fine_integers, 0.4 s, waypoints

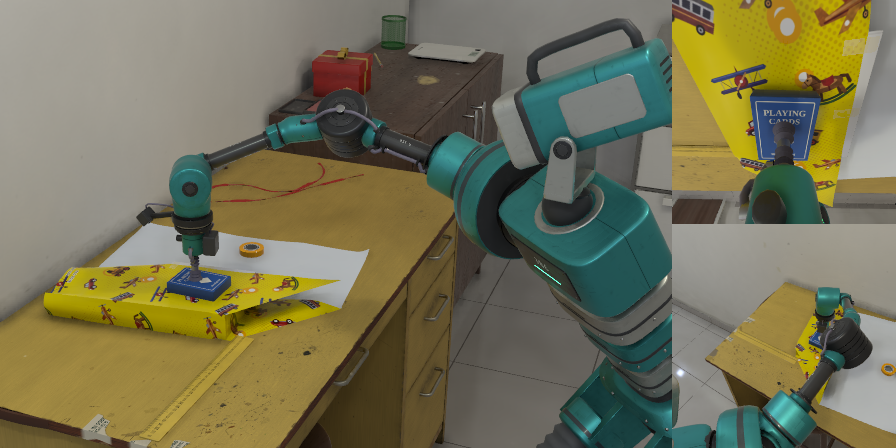R 514 -475 67, 0 0 -100, -50 -87 0, 40. Camera 915 1059 869, -37 -84 -40, -92 39 1
51409,-47502,6687,-30344,8068,19,4000

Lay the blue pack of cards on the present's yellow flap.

51865,-45801,9049,-30347,8068,-49,4000
